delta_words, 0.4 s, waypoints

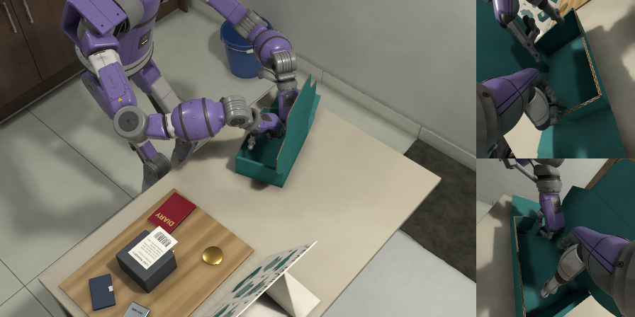R 53 1350 1158, 2 100 0, 89 -2 46, 66, tips 15 -10 124, 15 99 126, 6 43 74, -10 40 66. L 131 1416 1264, 18 98 4, 0 -4 100, 0, tips 12 -33 108, 20 -46 104, 7 -46 62, -10 -43 55. Base. Camera 2246, -2 78 63, 100 3 0

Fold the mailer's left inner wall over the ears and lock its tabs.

R right 5 down 70 ccw 5 tipleft 1 open 1t500500500i500504499m500501500r500500500 L right 1 down 8 away 1 tipleft 1t507480488i503511492m500502502r500500501 B500500500
